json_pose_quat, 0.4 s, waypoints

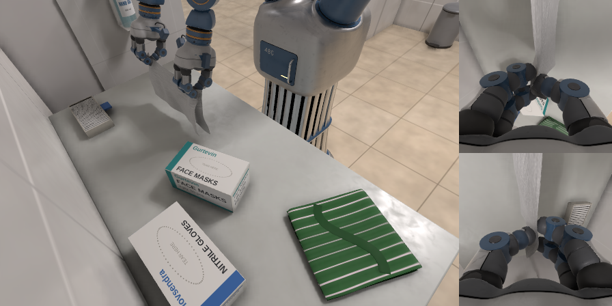R 598 -154 172, 34 0 -94, 94 0 34, 0, tips 0 -11 111, 16 10 114, -16 11 114. L 597 85 172, 34 0 -94, -94 0 -34, 0, tips 0 9 111, 16 -9 114, -17 -7 113. Camera 855 579 537, -38 -54 -75, -76 64 -8
{"right": {"position": [0.598, -0.154, 0.172], "rotation": [0.122, 0.697, 0.697, 0.121], "gripper": 0.000, "thumb": [0.000, -0.011, 0.111], "index": [0.016, 0.010, 0.114], "middle": [-0.016, 0.011, 0.114]}, "left": {"position": [0.597, 0.085, 0.172], "rotation": [0.122, -0.697, 0.697, -0.122], "gripper": 0.000, "thumb": [0.000, 0.009, 0.111], "index": [0.016, -0.009, 0.114], "middle": [-0.017, -0.007, 0.113]}}

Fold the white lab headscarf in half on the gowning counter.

{"right": {"position": [0.603, -0.154, 0.172], "rotation": [0.136, 0.694, 0.694, 0.135], "thumb": [0.000, -0.003, 0.106], "index": [0.016, 0.003, 0.110], "middle": [-0.015, 0.003, 0.110]}, "left": {"position": [0.603, 0.084, 0.172], "rotation": [0.136, -0.694, 0.694, -0.135], "thumb": [0.000, 0.002, 0.106], "index": [0.015, -0.001, 0.109], "middle": [-0.016, -0.001, 0.109]}}
